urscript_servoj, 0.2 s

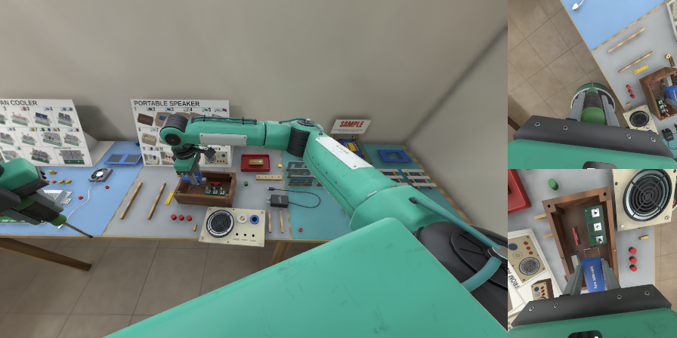R joints 75 11 -80 87 75 -97 9, 576 42 116, -1 -1 -100, -91 42 0, 36. L joints 91 71 -74 126 98 -104 82, 446 345 271, 3 2 -100, 45 -89 -1, 29. Torso joints 628. Base. Head -20 49. Camera 129 -24 614, 62 -23 -75, -34 -94 0
servoj([1.3176, 0.1902, -1.3935, 1.5224, 1.3147, -1.6954, 0.1552]) # right
rq_move(171) # right
servoj([1.5824, 1.2436, -1.2909, 2.1927, 1.7068, -1.8073, 1.4305]) # left
rq_move(188) # left
set_torso([0.628])
set_base([0.000, 0.000, 0.0000])
set_head([-0.3506, 0.8493])

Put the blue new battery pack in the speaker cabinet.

servoj([1.2826, 0.1766, -1.4154, 1.4898, 1.2749, -1.6534, 0.1392]) # right
rq_move(198) # right
servoj([1.5832, 1.2427, -1.2905, 2.1931, 1.7076, -1.8079, 1.4317]) # left
rq_move(255) # left
set_base([0.000, 0.000, 0.0003])
set_head([-0.3522, 0.8493])
